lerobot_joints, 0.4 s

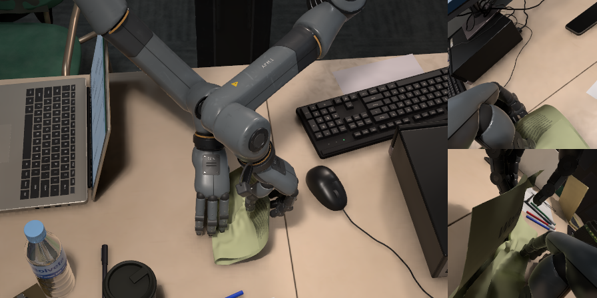R joints 85 36 -121 94 31 -48 114, 605 -58 15, 2 -7 -100, 100 2 2, 94, tips 18 -8 122, 28 98 125, 6 106 124, -18 107 121. L joints 68 7 -55 46 47 -102 139, 666 31 103, 2 -30 -95, 7 -95 31, 29, tips 16 -24 124, 26 -70 125, 6 -70 125, -15 -70 121. Torso joints 632. Camera 1333 -57 1202, -59 1 -81, 2 100 0
{"right_j1.pos": 84.5, "right_j2.pos": 36.3, "right_j3.pos": -121.4, "right_j4.pos": 93.9, "right_j5.pos": 31.3, "right_j6.pos": -47.9, "right_j7.pos": 114.1, "right_grip.pos": 98, "right_thumb_x.pos": 18.0, "right_thumb_y.pos": -8.3, "right_thumb_z.pos": 121.8, "right_index_x.pos": 28.2, "right_index_y.pos": 97.8, "right_index_z.pos": 125.1, "right_middle_x.pos": 5.6, "right_middle_y.pos": 106.1, "right_middle_z.pos": 124.0, "right_ring_x.pos": -18.0, "right_ring_y.pos": 106.8, "right_ring_z.pos": 121.1, "left_j1.pos": 67.8, "left_j2.pos": 7.3, "left_j3.pos": -55.1, "left_j4.pos": 46.2, "left_j5.pos": 46.6, "left_j6.pos": -101.8, "left_j7.pos": 139.3, "left_grip.pos": 30, "left_thumb_x.pos": 16.4, "left_thumb_y.pos": -24.3, "left_thumb_z.pos": 123.9, "left_index_x.pos": 25.6, "left_index_y.pos": -69.5, "left_index_z.pos": 124.8, "left_middle_x.pos": 5.6, "left_middle_y.pos": -69.6, "left_middle_z.pos": 124.6, "left_ring_x.pos": -14.6, "left_ring_y.pos": -69.8, "left_ring_z.pos": 121.4, "t1.pos": 632.2}

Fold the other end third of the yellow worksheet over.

{"right_j1.pos": 84.2, "right_j2.pos": 36.0, "right_j3.pos": -121.6, "right_j4.pos": 93.4, "right_j5.pos": 31.7, "right_j6.pos": -47.6, "right_j7.pos": 113.9, "right_grip.pos": 93, "right_thumb_x.pos": 17.8, "right_thumb_y.pos": -7.3, "right_thumb_z.pos": 122.1, "right_index_x.pos": 27.2, "right_index_y.pos": 91.8, "right_index_z.pos": 127.3, "right_middle_x.pos": 5.6, "right_middle_y.pos": 106.1, "right_middle_z.pos": 124.0, "right_ring_x.pos": -17.7, "right_ring_y.pos": 106.8, "right_ring_z.pos": 121.2, "left_j1.pos": 68.0, "left_j2.pos": 7.0, "left_j3.pos": -55.2, "left_j4.pos": 45.4, "left_j5.pos": 46.7, "left_j6.pos": -101.5, "left_j7.pos": 139.0, "left_grip.pos": 30, "left_thumb_x.pos": 16.6, "left_thumb_y.pos": -24.9, "left_thumb_z.pos": 123.9, "left_index_x.pos": 25.5, "left_index_y.pos": -69.4, "left_index_z.pos": 124.7, "left_middle_x.pos": 5.6, "left_middle_y.pos": -69.4, "left_middle_z.pos": 124.6, "left_ring_x.pos": -14.5, "left_ring_y.pos": -69.8, "left_ring_z.pos": 121.4, "t1.pos": 632.0}
